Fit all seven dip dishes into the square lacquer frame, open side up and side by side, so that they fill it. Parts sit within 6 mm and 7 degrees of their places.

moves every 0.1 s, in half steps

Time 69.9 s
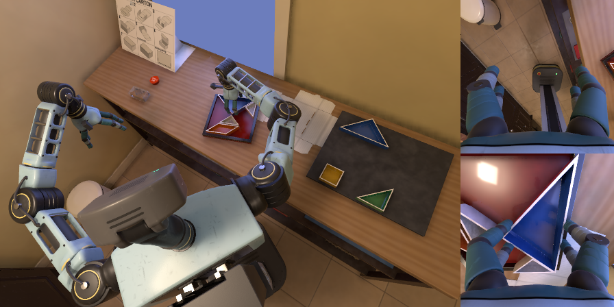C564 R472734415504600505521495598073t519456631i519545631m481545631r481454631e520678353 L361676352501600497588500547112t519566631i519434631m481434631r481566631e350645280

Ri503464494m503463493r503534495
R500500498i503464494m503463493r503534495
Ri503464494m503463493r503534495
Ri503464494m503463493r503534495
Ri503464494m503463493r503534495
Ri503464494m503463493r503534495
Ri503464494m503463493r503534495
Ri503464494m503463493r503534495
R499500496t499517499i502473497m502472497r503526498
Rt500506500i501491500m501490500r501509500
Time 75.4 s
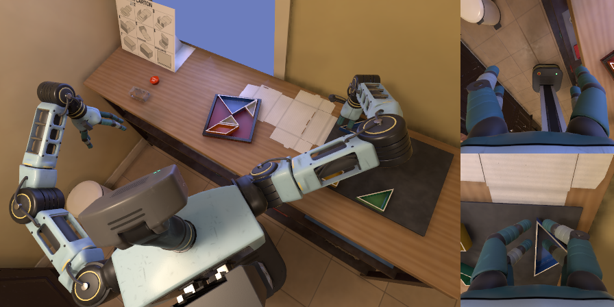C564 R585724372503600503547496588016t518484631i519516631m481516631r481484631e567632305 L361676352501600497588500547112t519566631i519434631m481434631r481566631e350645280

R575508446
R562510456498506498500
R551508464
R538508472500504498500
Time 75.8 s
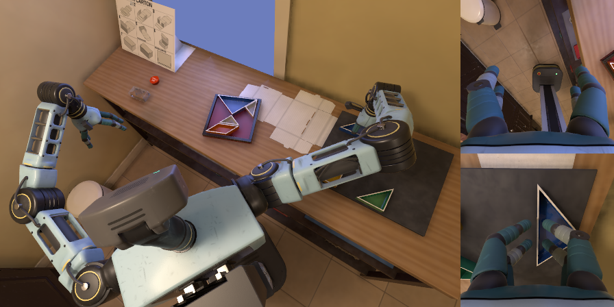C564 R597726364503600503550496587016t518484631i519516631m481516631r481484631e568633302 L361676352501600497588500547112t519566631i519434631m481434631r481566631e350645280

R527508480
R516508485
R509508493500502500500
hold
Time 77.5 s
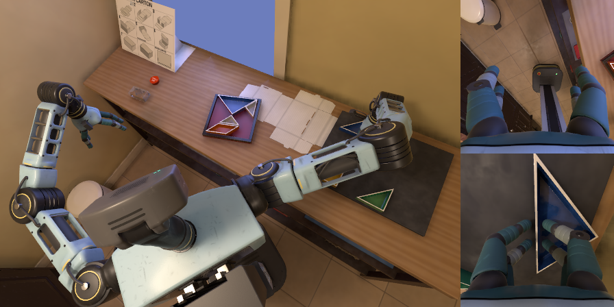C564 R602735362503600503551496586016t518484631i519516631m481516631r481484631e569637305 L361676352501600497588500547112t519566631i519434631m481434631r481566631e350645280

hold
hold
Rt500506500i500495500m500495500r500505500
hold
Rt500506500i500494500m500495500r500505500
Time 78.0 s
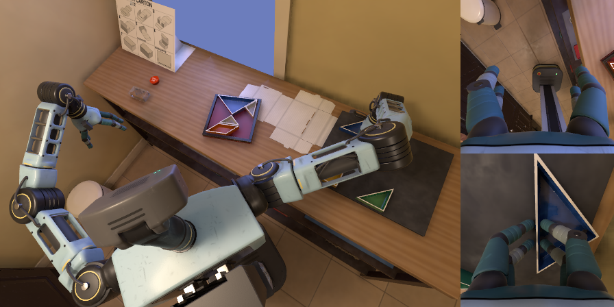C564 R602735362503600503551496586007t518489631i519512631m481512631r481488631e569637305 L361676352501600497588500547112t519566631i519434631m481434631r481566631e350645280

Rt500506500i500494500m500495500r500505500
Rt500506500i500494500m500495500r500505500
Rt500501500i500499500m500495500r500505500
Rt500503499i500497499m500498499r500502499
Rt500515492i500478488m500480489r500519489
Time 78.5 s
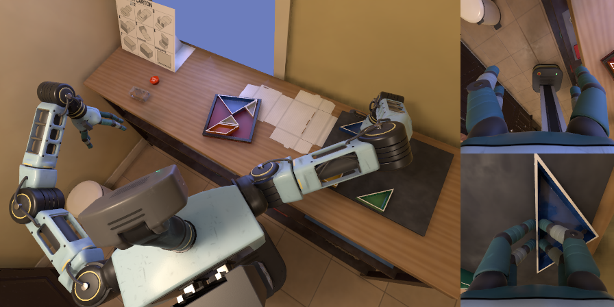C564 R602735362503600503551496586002t518491632i519510632m481509632r481491632e569637305 L361676352501600497588500547112t519566631i519434631m481434631r481566631e350645280

Rt500526483i500463473m500464474r500534475
Rt500532476i500456460m500457461r500542462
Rt500531477i500457461m500458463r500541464
hold
Rt500530478
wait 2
R500492498
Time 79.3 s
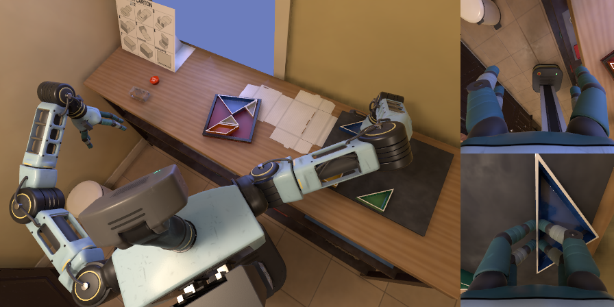C564 R602735362503600503551496586000t518494631i519507631m481507631r481494630e569637305 L361676352501600497588500547112t519566631i519434631m481434631r481566631e350645280

R500488498
R500482498
R497476496
R495468497
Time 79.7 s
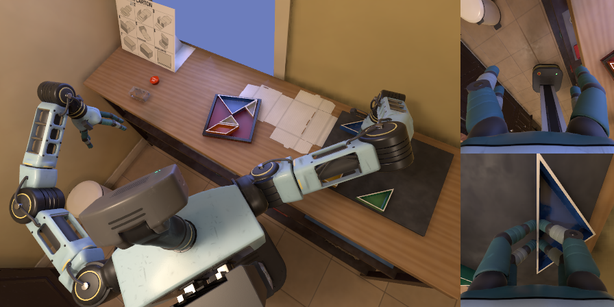C564 R602732362503600503551496586000t518494630i519508631m481507631r481494630e569636304 L361676352501600497588500547112t519566631i519434631m481434631r481566631e350645280

R494462499
R494460499
R496462499
R493468497
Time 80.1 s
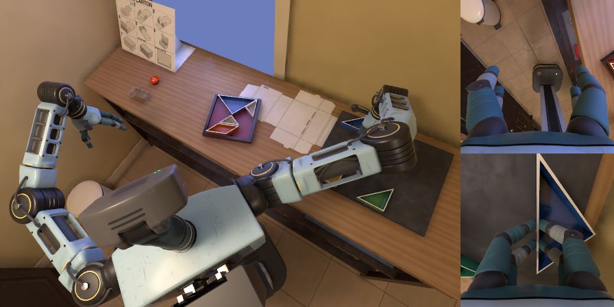C564 R601726362503600503551496586000t518494630i519508631m481507631r481494630e568633302 L361676352501600497588500547112t519566631i519434631m481434631r481566631e350645280

R493474497
R496482499
R498490498
hold
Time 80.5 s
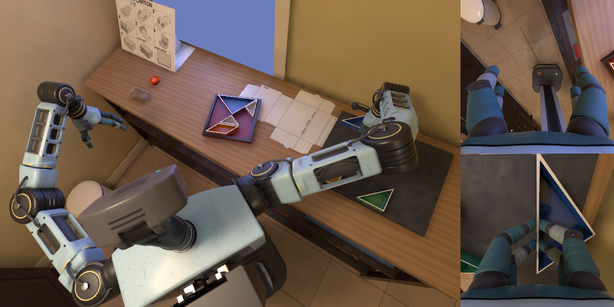C564 R600724362503600502551496586000t518494630i519508631m481507631r481494630e568632301 L361676352501600497588500547112t519566631i519434631m481434631r481566631e350645280

hold
R492492501500502500500
R485488506500504500500
R472486514502506500500
R461486522502510500500
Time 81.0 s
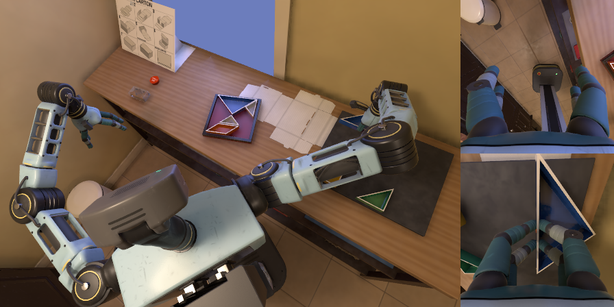C564 R598723363503600502553496585000t518494630i519508631m481507631r481494630e568631301 L361676352501600497588500547112t519566631i519434631m481434631r481566631e350645280

R448488530502514500500
R436490534500516500500
R423492540502520498500
R412492546502522498500
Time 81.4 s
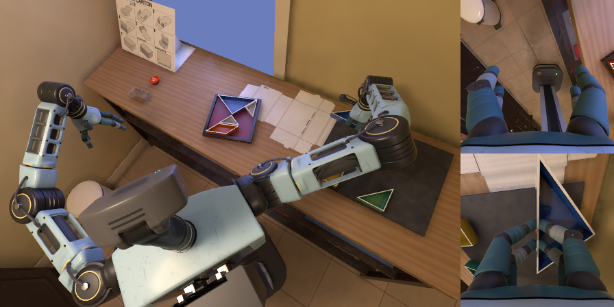C564 R588721369504600502560496580000t518494630i519508631m481507631r481494630e567629304 L361676352501600497588500547112t519566631i519434631m481434631r481566631e350645280

R400490550502524498500e494500527
R392490551502526500500
R388490549502526500500t500529479i500457460m500458462
R386490548504528499500
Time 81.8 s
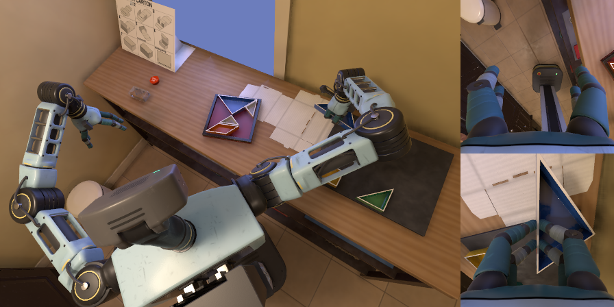C564 R571720378506600502572495570000t518494630i519508631m481507631r481494630e565629309 L361676352501600497588500547112t519566631i519434631m481434631r481566631e350645280

R384492546504528499500
R381494544504526499500
R381498544502526500500
R381500542502526500500
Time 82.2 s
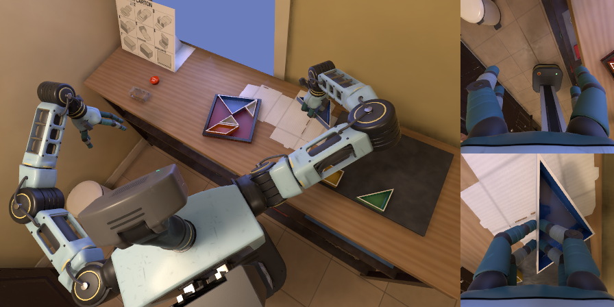C564 R551719387507600502582493557000t518494630i519508631m481507631r481494630e564633316 L361676352501600497588500547112t519566631i519434631m481434631r481566631e350645280

R379502541502526500500
R378502537502526500500
R380500536502526500500
R384500534502528498500
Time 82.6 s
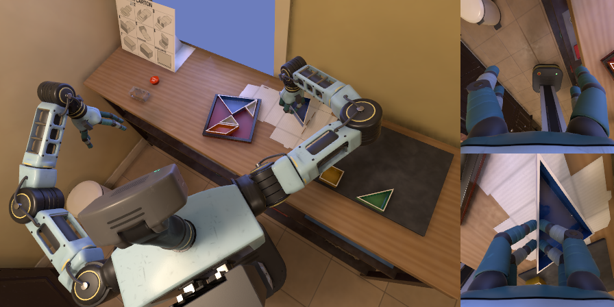C564 R531720394508600501589492544000t518494630i519508631m481507631r481494630e562647326 L361676352501600497588500547112t519566631i519434631m481434631r481566631e350645280

R385498532504528497500e452652560
R383498528504528497500e431638563
R376496523504526497500e415610564
R372496521502524498500e404586563
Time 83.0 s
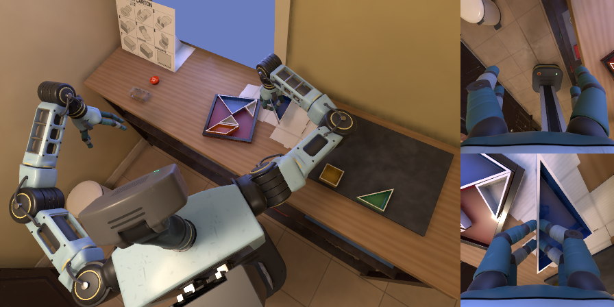C564 R512720399509600500595491529000t518494630i519508631m481507631r481494630e553671336 L361676352501600497588500547112t519566631i519434631m481434631r481566631e350645280

R373496519502524498500
R375498519502526498500
R377498515502526498500e401520553
R376500511502526498500t500529481r500540465e405500551
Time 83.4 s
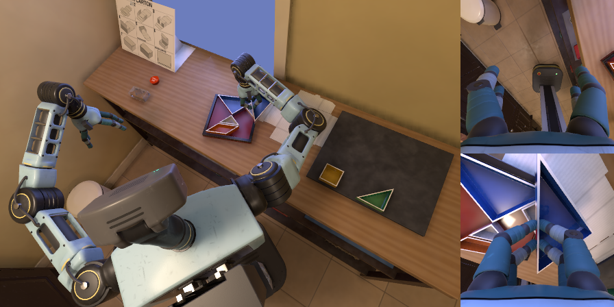C564 R490720403511599499599490514000t518494630i519508631m481507631r481494630e536680346 L361676352501600497588500547112t519566631i519434631m481434631r481566631e350645280

R378500508502526498500e402494545
R378502506502526498500
R379504504502524498500
R383506502502524500500
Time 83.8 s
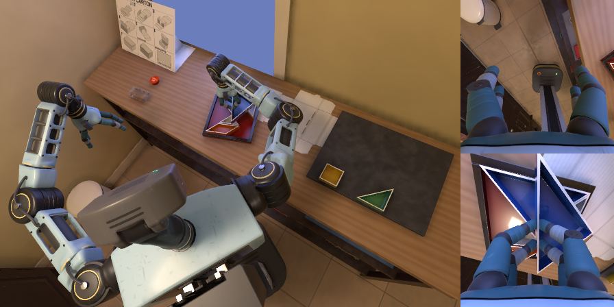C564 R469721405512599497599488498000t518494630i519508631m481507631r481494630e519679353 L361676352501600497588500547112t519566631i519434631m481434631r481566631e350645280

R395506500502522500500
R409506500502520500500
R427506499502516500500
R443506499502514500500
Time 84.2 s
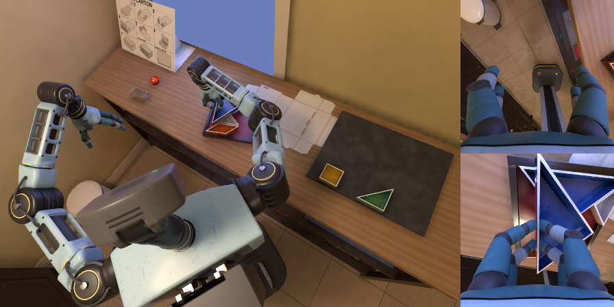C564 R453722405513599495598487486000t518494630i519508631m481507631r481494630e503678355 L361676352501600497588500547112t519566631i519434631m481434631r481566631e350645280

R457506496500510500500
R469506497500508500500
R481504497i500456459m500458461
R490504498
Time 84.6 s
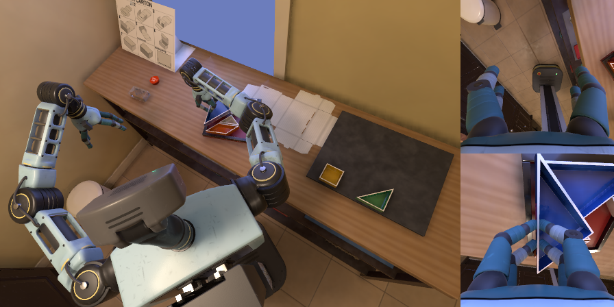C564 R446724405513599495597487481000t518494630i519508631m481507631r481494630e497677355 L361676352501600497588500547112t519566631i519434631m481434631r481566631e350645280

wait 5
R501498496
hold
hold
hold
R502500498500500498500
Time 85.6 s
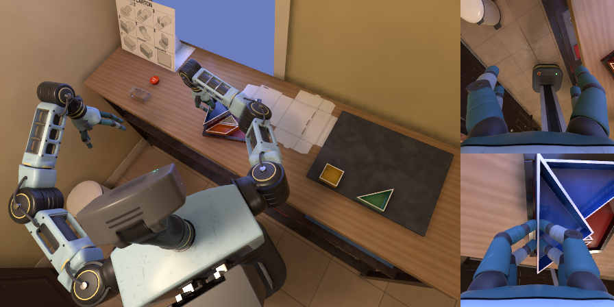C564 R446724405512599495597487481000t518494630i519508631m481507631r481494630e496677355 L361676352501600497588500547112t519566631i519434631m481434631r481566631e350645280

R504504497499502496500
R502508498499502494500
R502512498499502494500
R502516498
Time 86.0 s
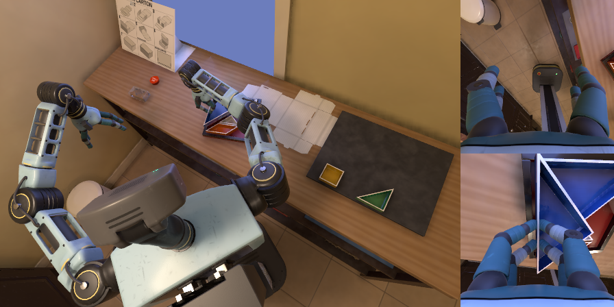C564 R446726405515599494597484480000t518494630i519508631m481507631r481494630e495677354 L361676352501600497588500547112t519566631i519434631m481434631r481566631e350645280

R502520498
R502522498
R502522498
R502518498
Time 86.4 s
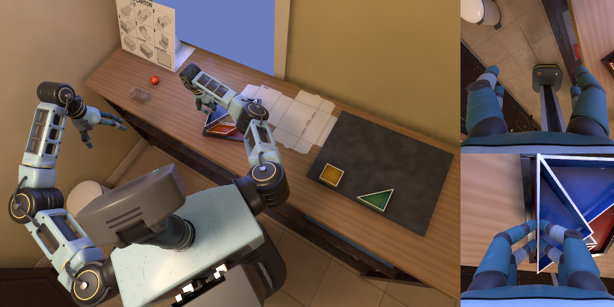C564 R446730405516599494597484480000t518494630i519508631m481507631r481494630e494678354 L361676352501600497588500547112t519566631i519434631m481434631r481566631e350645280

R502516498
R502510498
R502506498
R500502498
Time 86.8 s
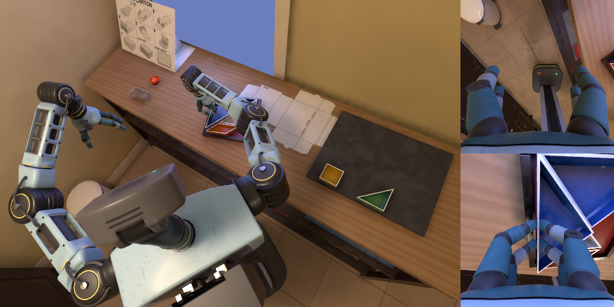C564 R446732405515599494597484480000t518494630i519508631m481507631r481494630e494679354 L361676352501600497588500547112t519566631i519434631m481434631r481566631e350645280

R499500496
hold
hold
hold
R502500498
